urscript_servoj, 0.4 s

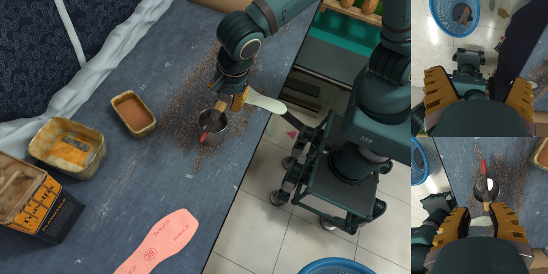R joints 31 12 -11 95 -14 61 -36, 399 -549 196, 0 0 -100, 0 -100 0, 36. L joints -44 30 -2 85 -14 79 46, 456 -91 325, 0 0 -100, 0 -100 0, 87. Torso joints 105. Camera 808 -454 747, -46 -15 -87, -43 90 8
servoj([0.5392, 0.2149, -0.1970, 1.6504, -0.2492, 1.0618, -0.6291]) # right
rq_move(151) # right
servoj([-0.7619, 0.5188, -0.0398, 1.4919, -0.2447, 1.3731, 0.8025]) # left
rq_move(1) # left
set_torso([0.105])

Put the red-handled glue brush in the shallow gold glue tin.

servoj([0.6011, 0.3128, -0.2169, 1.6719, -0.2211, 0.9213, -0.6870]) # right
rq_move(155) # right
